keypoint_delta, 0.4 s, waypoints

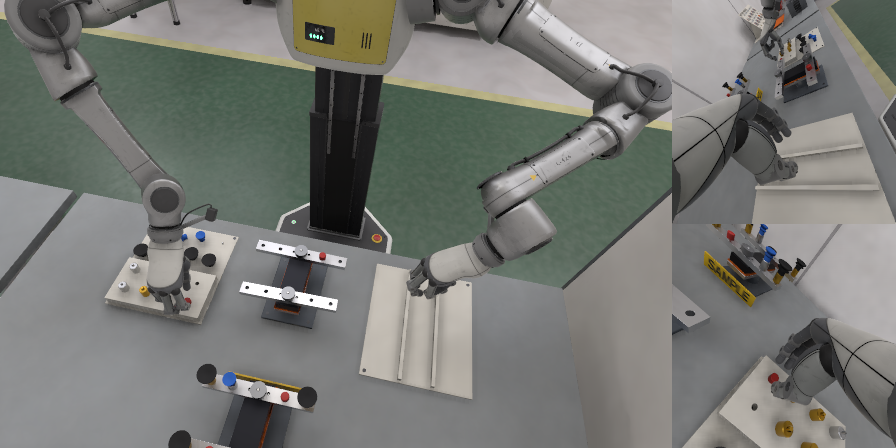R -288 798 388, 0 100 0, -2 0 -100, 28, tips 15 28 134, 26 72 136, 7 73 135, -11 44 71. L 240 726 388, 0 100 0, 98 0 18, 40, tips 14 -23 134, 26 -79 135, 7 -79 135, -11 -43 71. Base. Camera 860, 4 80 60, 100 -5 0

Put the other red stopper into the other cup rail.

R499520501501501504500501495t500500500m500501500r499500499 L500500500t500500500i500500500m500500500r500500500 B500500500
